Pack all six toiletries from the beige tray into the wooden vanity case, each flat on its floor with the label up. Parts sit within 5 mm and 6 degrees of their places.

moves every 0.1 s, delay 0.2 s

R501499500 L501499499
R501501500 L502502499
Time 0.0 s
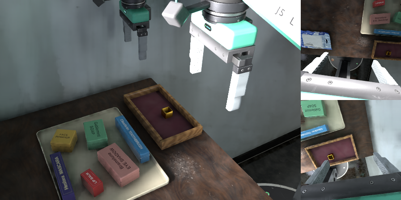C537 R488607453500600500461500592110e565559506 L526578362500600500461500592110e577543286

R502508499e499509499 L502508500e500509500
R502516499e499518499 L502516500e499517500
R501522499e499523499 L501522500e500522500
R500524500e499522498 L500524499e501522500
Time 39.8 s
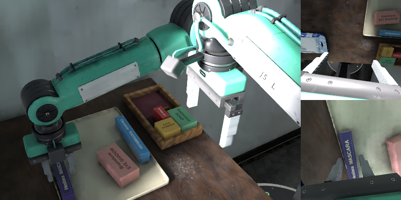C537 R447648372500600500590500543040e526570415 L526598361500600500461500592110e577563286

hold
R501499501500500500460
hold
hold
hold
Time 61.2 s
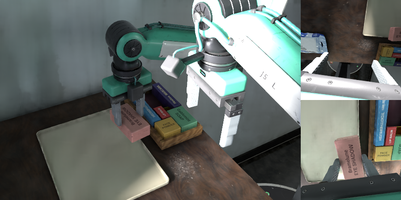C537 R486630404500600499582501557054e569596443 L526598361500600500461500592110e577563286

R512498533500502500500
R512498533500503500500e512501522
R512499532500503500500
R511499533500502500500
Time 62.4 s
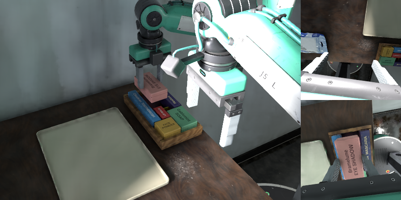C537 R500632445500600500588500548054e588596467 L526598362500600500461500592110e577563286

R502502499
hold
hold
hold
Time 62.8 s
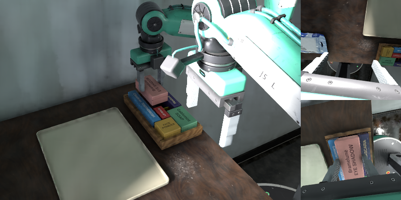C537 R500635446500600500588500548054e589596467 L526598361500600500461500592110e577563286

R501499499
R502501499
R502502499
R502503500
R501503500
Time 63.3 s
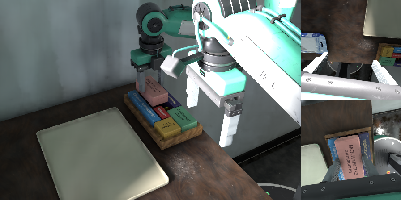C537 R500636446500600500588500548054e589596467 L526598362500600500461500592110e577563286

R501503500
R502503500
R502503499
R501502499
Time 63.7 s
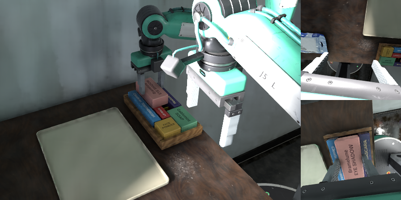C537 R500638446500600500588500548054e590596467 L526598362500600500461500592110e577563286

R501502500
R501503500
R501503500
R501503500
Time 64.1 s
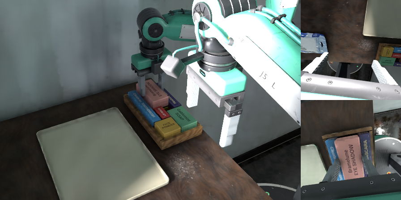C537 R501640446500600500588500548054e590596467 L526598361500600500461500592110e577563286

R501503500
R501503500
R501503500
R501502500
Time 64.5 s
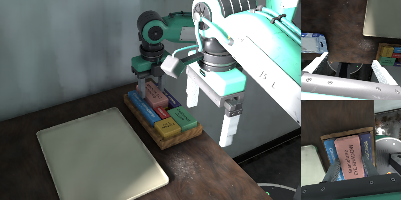C537 R501641446500600500588500548054e591596467 L526598362500600500461500592110e577563286

R501501500
hold
R501500500
hold
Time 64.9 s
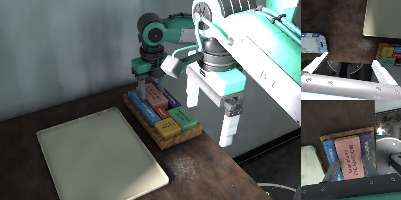C537 R501643446500600500588500548054e591596467 L526598362500600500461500592110e577563286

hold
hold
R501499499500500500514
R501499499500500500507
hold
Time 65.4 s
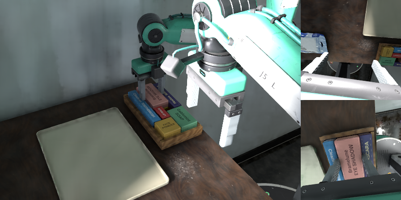C537 R501643446500600500588500548055e591596467 L526598362500600500461500592110e577563286

hold
hold
hold
R501493500
R501486500500500501506
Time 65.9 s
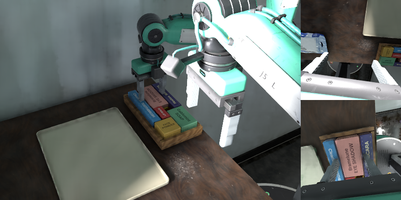C537 R501643446500600500588500548061e591596467 L526598362500600500461500592110e577563286

R500477500
R501469500500500500526e492500503
R501463500
R501462501500500500517
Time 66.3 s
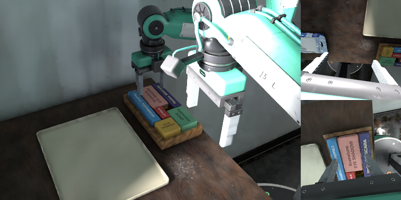C537 R500634446500600500588500548086e590596467 L526598361500600500461500592110e577563286

R501463500
R500466499500500500507e484499504
R499473500e479494529
R500482501e478487551
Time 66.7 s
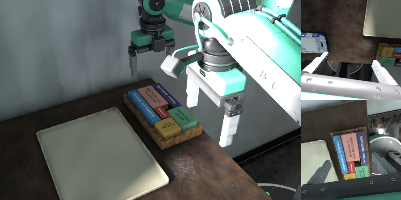C537 R500620446499600500588501548110e586596467 L526598362500600500461500592110e577563286

R502492502e485489538
R503498501
hold
hold
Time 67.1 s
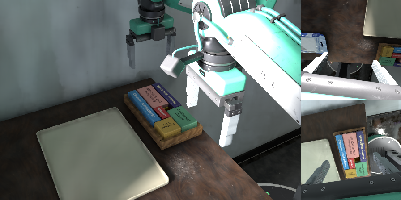C537 R500614446499600500588500548110e579592482 L526598362500600500461500592110e577563286

hold
hold
hold
hold
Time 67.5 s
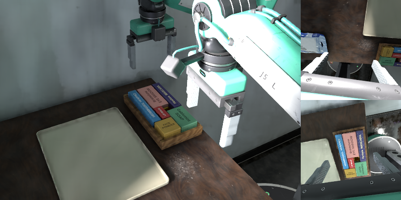C537 R500614446500600500588500548110e579592482 L526598361500600500461500592110e577563286

hold
hold
hold
hold
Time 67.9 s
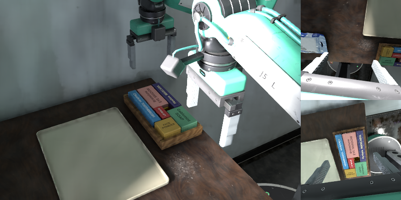C537 R500614446500600500588500548110e579592482 L526598362500600500461500592110e577563286

hold
hold
hold
hold
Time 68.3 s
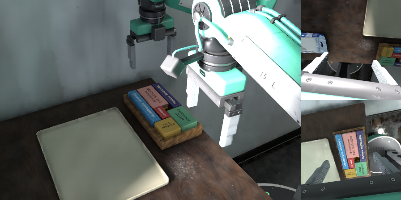C537 R500614446500600500588500548110e579592482 L526598362500600500461500592110e577563286

done
